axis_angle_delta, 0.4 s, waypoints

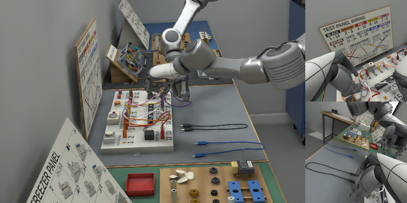R 596 25 96, -26 3 -97, 15 99 -1, 12, tips 16 30 123, 18 71 124, 7 47 80, -11 43 71. L 706 138 161, 19 -33 -92, -97 8 -23, 11, tips 15 -32 134, 17 -71 135, 7 -47 80, -11 -43 71. Base. Camera 664 1783 734, 3 -94 -34, -100 -2 -5

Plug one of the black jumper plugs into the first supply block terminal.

right position: 1.6 4.4 -1.5; rotation: 0.03 -0.06 1.00 4.8; gripper: 1.2; thumb: 0.0 0.0 0.0; index: 0.0 0.0 0.0; middle: 0.0 0.0 0.0; ring: 0.0 0.0 0.0
left position: -10.6 1.9 1.9; rotation: -0.94 -0.28 -0.21 18.5; gripper: 1.1; thumb: 0.0 0.1 0.0; index: 0.0 0.0 0.0; middle: 0.0 0.0 -0.1; ring: 0.0 -0.1 -0.1
base: 0.0 0.0 0.0
